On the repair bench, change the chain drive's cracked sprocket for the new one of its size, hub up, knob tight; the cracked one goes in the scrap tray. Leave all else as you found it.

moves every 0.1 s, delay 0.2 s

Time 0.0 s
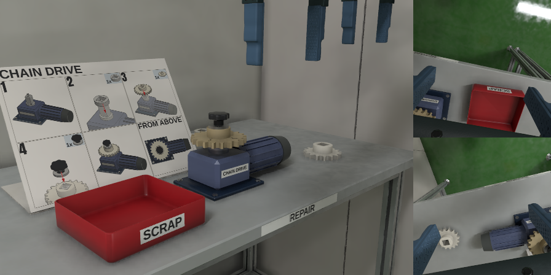C514 R575505457499600498422498437110e637483483 L524510394501600498423499436110e514451321

hold
B504500504
B513500515
B526499530
B539499545
B550500557
B557501565
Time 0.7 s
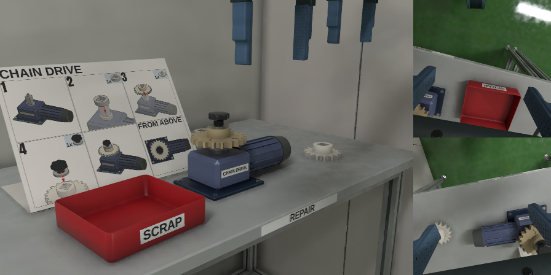C514 R562504460499600498428498431110e621483491 L516510394500600499428499430110e512451320

B561501570
B562502572
B561502571
B556501566
B549500557
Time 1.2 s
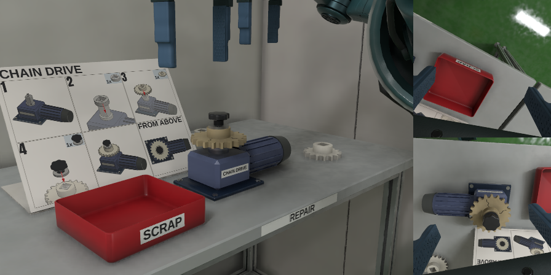C514 R516505464500600498448498415110e566483509 L489510388501600499449499414110e504451315

B540500546
B528500532
B515500518
hold
hold
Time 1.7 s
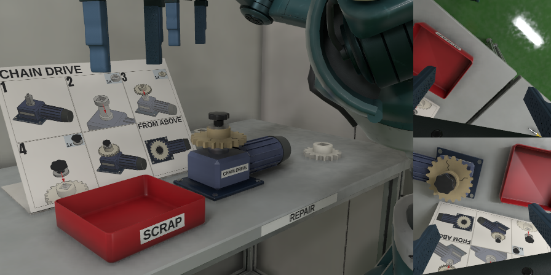C514 R489505460501600498462499408110e532483512 L474511381502600499463500407110e501451311

hold
hold
hold
hold
hold
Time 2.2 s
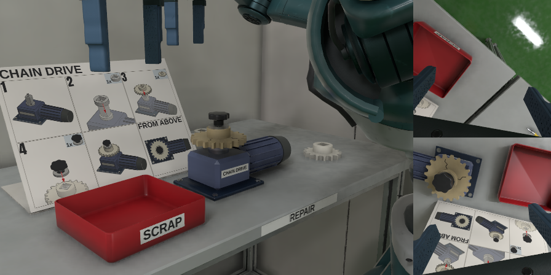C514 R490505460500600498462498408110e532483512 L475510381501600499463499407110e501451311

R501502501500508500460e506490503
R502504502500516500460e512483507
R503505503500520500460e514480507
R503505502500520500467e514479505
R502505502500519500500e514479504
R502505503500519500500e511485503
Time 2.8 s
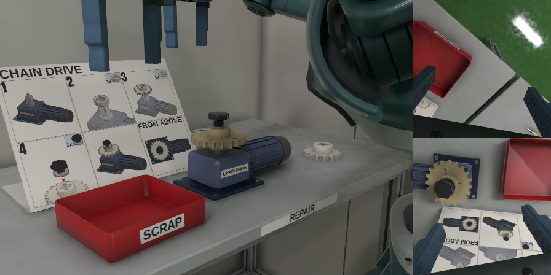C514 R491507461500600498442499419086e537475515 L475510381501600499463499407110e501451311

R502505504500520500500e508493504
R502505503500520500500
R503505503500519500500
R503505502500519500500
R503505502500520500500
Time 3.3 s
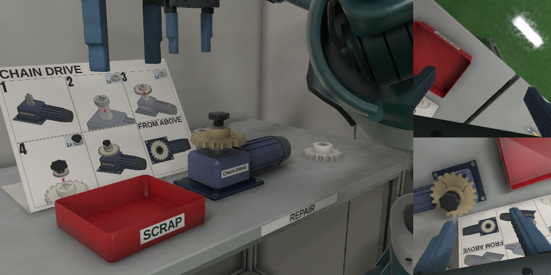C514 R493509463500600499416499445066e541471517 L475510381501600499463499407110e501451311

R502505503500520500500
R503505503500519500500
R503505502500519500500
R503505502500520500500
R503505503500520500500e506497503
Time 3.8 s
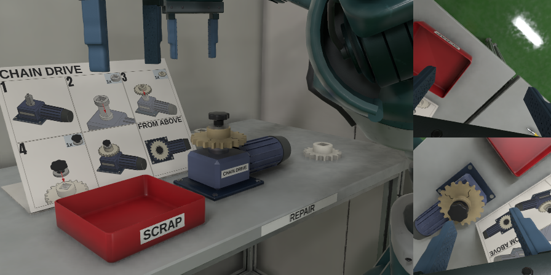C514 R495512464499600499402499479066e543471518 L475510381501600499463499407110e501451311

R502505503500519500500e506496502
R502504502500519500500
R502504502500519500500
R502505502500519501500
R502505503500520501500
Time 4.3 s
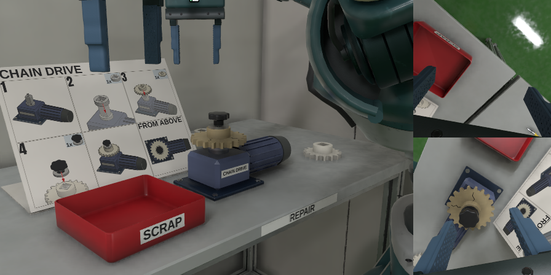C514 R496515465499600499401499516066e546469519 L475510381501600499463500407110e501451311

R503505503500520500500
R503505503500519500500
R502505503500519500500
R502505502500520500500
R503505502500520500500
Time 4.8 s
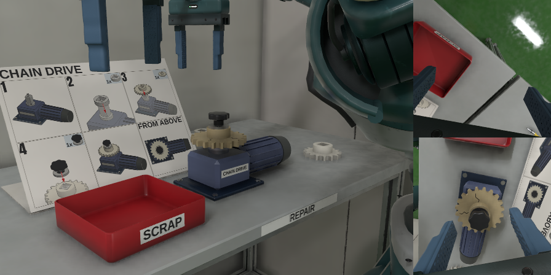C514 R498517466498600500414498550066e548469521 L475510381501600499463499407110e501451311

R503505502500519500500e504496501
R502505502500519500500e504496501
R502505502500519500500e503498501
R502506503500520500500e502503503
R502505503500520500500e502504503
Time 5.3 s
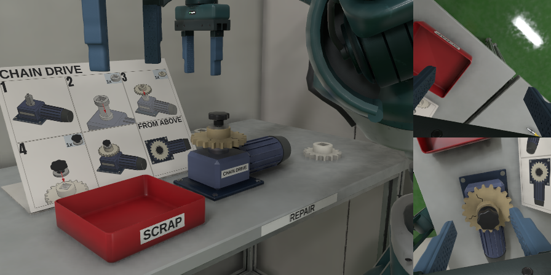C514 R499520467498600501438498578066e550468521 L475510381501600499463499407110e501451311

R503505503500519500500
R503505502500519500500
R503506502500520500500
R502506503500519500500
R502504503500519500500
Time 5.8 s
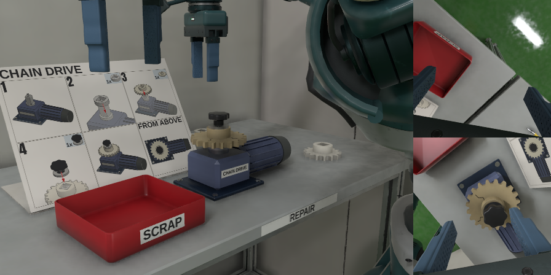C514 R500523468499600501470498595066e551469523 L475510381501600499463500407110e501451311

R503504503500520500500
R503504503500520500500
R502504503500519500500
R502505502500519500500e504496501
R502505502500519500500
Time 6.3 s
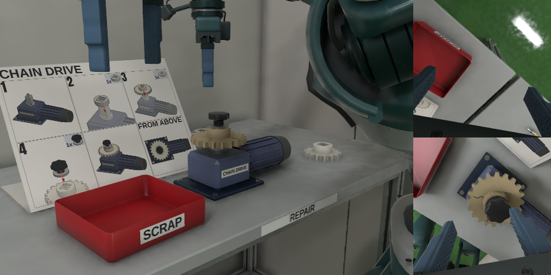C514 R502526469499600502510498599066e553469524 L475510381501600499463499407110e501451311

R502504502500519500500
R502504503500520500500
R503505503500520500500
R503505503500519500500
R502506503500519500500
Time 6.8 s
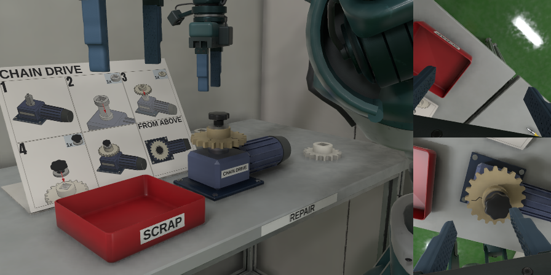C514 R502528470500600502542498591066e555468524 L475510381501600499463499407110e501451311

R502506502500520500500
R503506502500520500500
R504505503500519500500
R504505503500519500500e504496500
R503505502500519500500
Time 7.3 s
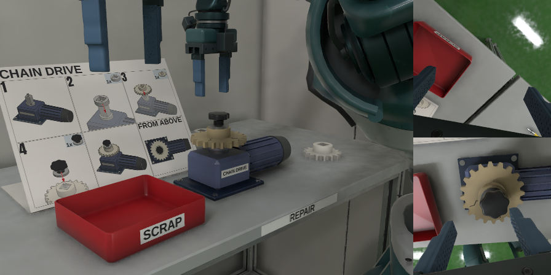C514 R503531471500600502572498569066e557468525 L475510381501600499463499407110e501451311

R502505502500520500500
R502505503500520500500
R502505503500519500500
R503505502500519500500
R503505502500519500500
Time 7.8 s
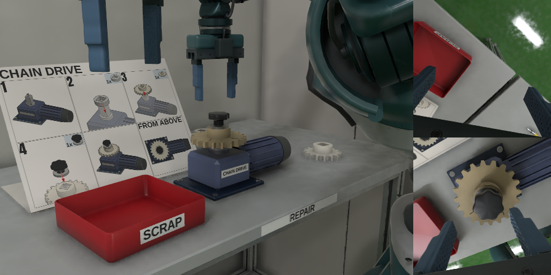C514 R505534473501600501592499538066e558467525 L475510381501600499463499407110e501451311

R503505503500519500500
R502504503500518500500
R501502501500512500500
R501501500
hold
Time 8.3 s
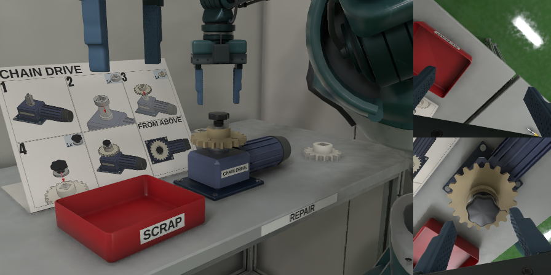C514 R506536474501600501600499505066e560467526 L475510381501600499463499407110e501451311

hold
R500505501500506500500
R500510501500512500500e499499499
R500513501500515500500
R500512500500515500500
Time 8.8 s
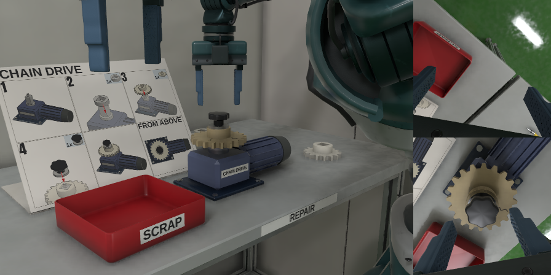C514 R506538474501600501600499497066e560467526 L475510381501600499463499407110e501451311

R500512500500515500500
R500512501500514500500
R500512501500515500500
R499510500500514500500
R500506500500508500500
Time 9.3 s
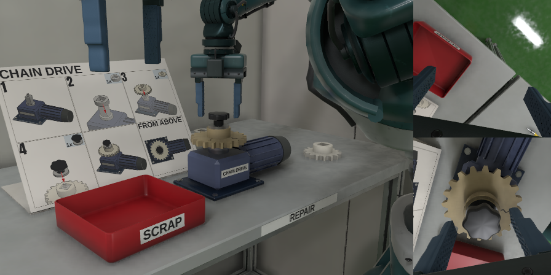C514 R506545475502600501595498470066e558469526 L475510381501600499463499407110e501451311

R500502500500503500500
hold
hold
R500500500500500500460
R500500500500500500460
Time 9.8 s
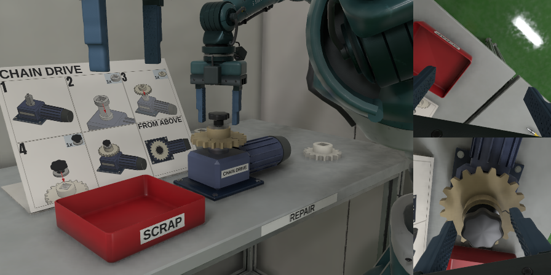C514 R505547475502600500592498460066e557469526 L475510381501600499463499407110e501451311

R500500500500500500460
R500500500500500500460
R499500500500500500460
R499500500500500500490
R499500500500500500490
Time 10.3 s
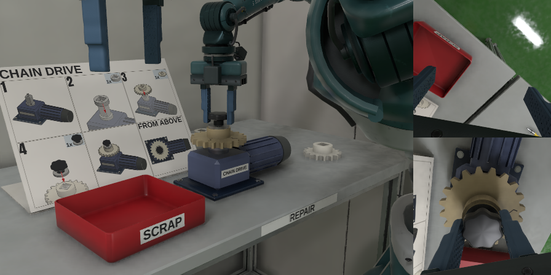C514 R505547475502600500592498460042e557469526 L475510381501600499463499407110e501451311

R499500500500500500490
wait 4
R499500501500493500500
R499500501500486500500
R499500501500482500500
R499500500500482500500
R499500500500482500500e500500500
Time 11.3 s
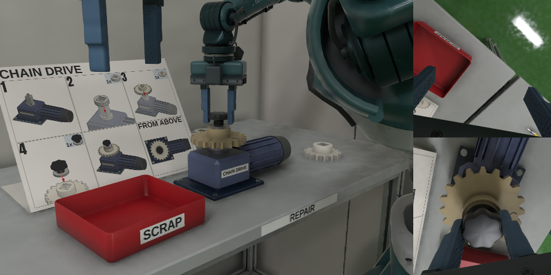C514 R506547475502600501597498475042e557470526 L475510381501600499463499407110e501451311

R499500500500482500500
R499500500500483500500
R500500500500484500500
R500500500500490500500
R500500500500496500500
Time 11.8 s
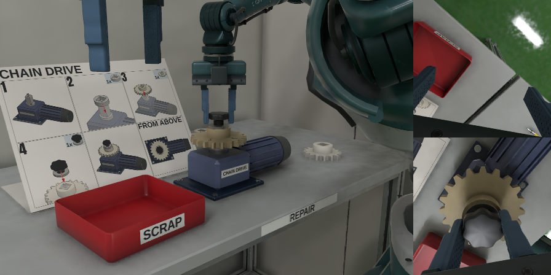C514 R506547475502600501600498505042e557471526 L475510381501600499463499407110e501451311

hold
hold
R500500500500481500500
R499499500500461500500
R500499500500453500500e500504502
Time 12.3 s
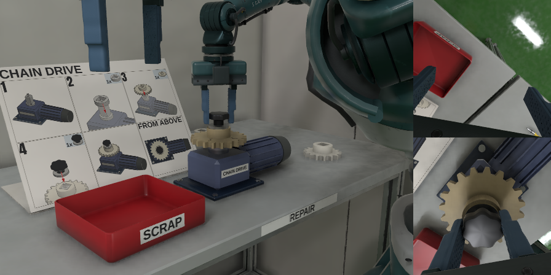C514 R506547475501600501598498519042e557471527 L475510381501600499463499407110e501451311

R500499500500454500500
R500499500500454500500
R500499500500453500500
R500499500500453500500e501502501
R500499500500453500500
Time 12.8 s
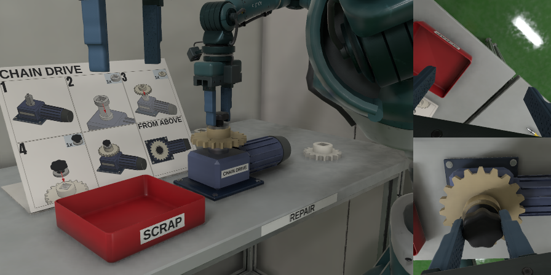C514 R507547474500600502548498588042e557475528 L475510381501600499463499407110e501451311

R500499500500453500500
R500499500500453500500
R500499500500453500500
R500499500500453500500e500502501
R500499501500453500500
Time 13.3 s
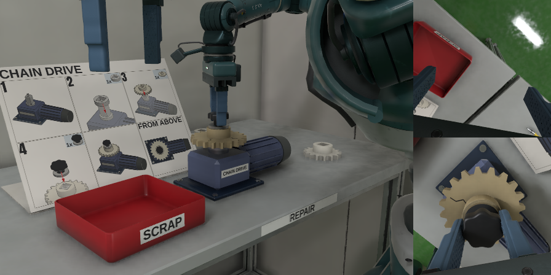C514 R507547475498600501464498593042e557477529 L475510381501600499463499407110e501451311

R500499501500453500500
R500499501500454500500
R500499501500454500500e500502500
R500499501500453500500
R499498501500452500500
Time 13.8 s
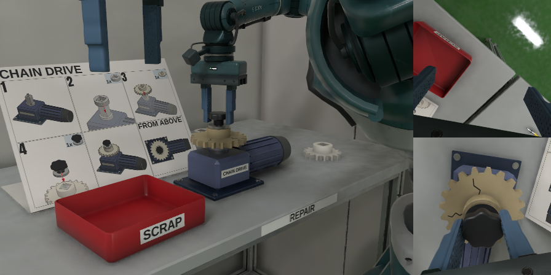C514 R507547476498600500406498533042e557479529 L475510381501600499463499407110e501451311

R499498501500453500500
R499498501500453500500e500501500
R499498501500453500500
R499498501500453500500
R499498501500453500500
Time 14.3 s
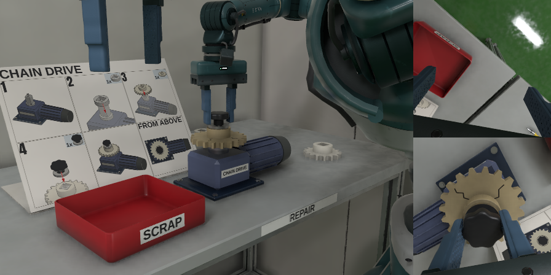C514 R507547476499600498414498449042e557481530 L475510381501600499463500407110e501451311

R499498501500453500500e500500500
R499498501500453500500
R499498501500453500500
R499498501500453500500
R499498501500457500500
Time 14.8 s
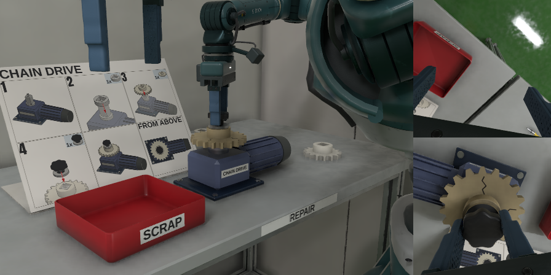C514 R506547476501600498485498401042e557483530 L475510381501600499463499407110e501451311

R499498501500473500500
hold
hold
hold
R499498501500500500514
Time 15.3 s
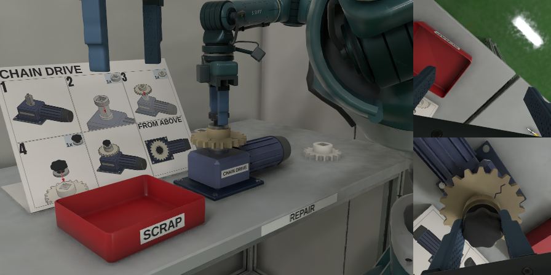C514 R506547476502600499526498403042e557485531 L475510381501600499463499407110e501451311

R499499501e501496500
hold
hold
hold
hold
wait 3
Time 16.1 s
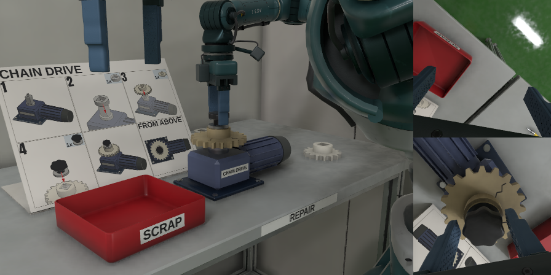C514 R505546476502600499526498403056e557484530 L475510381501600499463499407110e501451311

R501500499
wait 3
R500500500500523500500
R500500500500546500500
R500500500500556500500e500496499
R500500500500556500500
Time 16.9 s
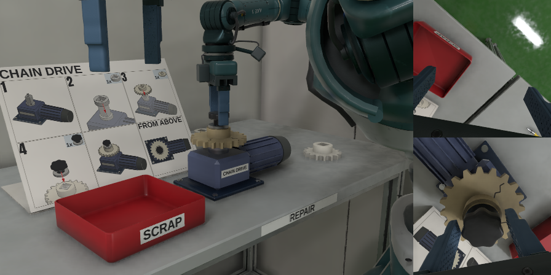C514 R506546476501600498504498400056e557484530 L475510381501600499463499407110e501451311

R500500500500556500500e501494499
R500501500500556500500
R499500500500555500500
R499499500500555500500e501493499
R500499500500556500500
